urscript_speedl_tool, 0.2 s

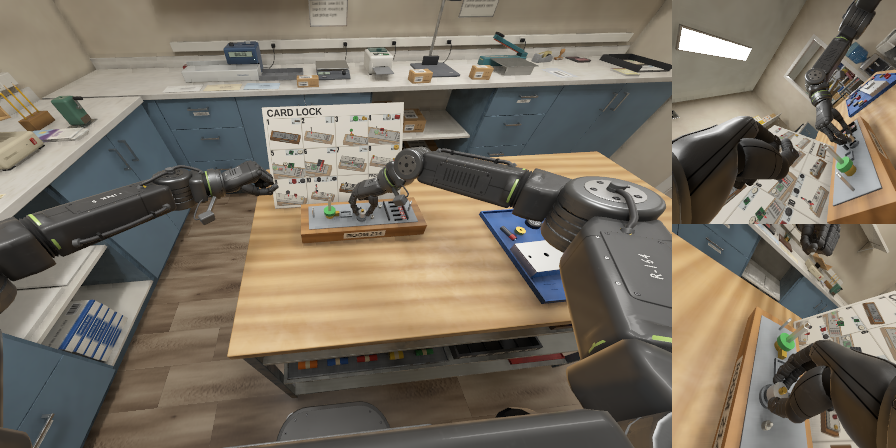R 75 468 465, -1 100 2, -94 -1 34, 15, tips 12 25 105, 20 52 105, 5 54 105, -9 36 48, -18 35 43. L -153 374 452, 59 73 34, -67 68 -30, 0, tips 29 -54 85, 17 -35 54, 4 -34 54, -8 -32 49, -19 -32 46. Base. Head -5 48. Camera 544, 0 75 67, 100 0 0

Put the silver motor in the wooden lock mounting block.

speedl(in_tool([0.000, 0.001, 0.011, 0.00, 0.00, 0.00]), a=5) # right
rq_move(253) # right
set_thumb([0.000, 0.000, 0.000]) # right
set_index([0.000, 0.000, 0.000]) # right
set_middle([0.000, 0.000, 0.000]) # right
set_ring([0.000, 0.000, 0.000]) # right
set_little([0.000, 0.000, 0.000]) # right
speedl(in_tool([0.000, 0.000, 0.000, 0.00, 0.00, 0.00]), a=5) # left
rq_move(255) # left
set_thumb([0.000, 0.000, 0.000]) # left
set_index([0.000, 0.000, 0.000]) # left
set_middle([0.000, 0.000, 0.000]) # left
set_ring([0.000, 0.000, 0.000]) # left
set_little([0.000, 0.000, 0.000]) # left
set_base([0.000, 0.000, 0.00])
set_head([0.00, 0.00])
